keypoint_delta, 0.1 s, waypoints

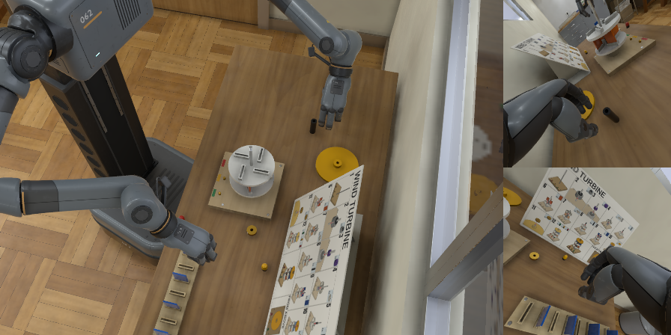R -149 1181 446, 2 100 -1, 92 -3 -38, 11, tips 17 33 124, 25 61 124, 6 61 125, -13 40 66. L 190 1254 880, -1 100 -4, 19 4 98, 31, tips 17 -23 124, 26 -70 125, 6 -71 125, -13 -41 67. Base. Camera 1337, -2 87 49, 100 2 0

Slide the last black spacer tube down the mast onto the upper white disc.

R500499501497501501505500497t500500500i500501500m500500500r500500500 L498502500499500496501500504t500500500i500500500m500501500r500500499 B500500499
